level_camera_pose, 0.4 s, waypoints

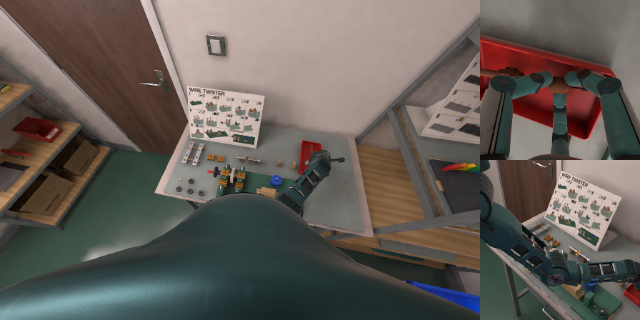R 409 778 412, 20 95 25, -54 32 -78, 20, tips 0 -20 151, 14 8 152, -16 9 152. Base. Camera 824, 0 87 50, 100 0 0
R602695353520595525446532422020t500500500i500500500m500500500 B500500500

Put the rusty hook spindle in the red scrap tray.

R600697352520595526446533422005t499519489i476492487m527486482
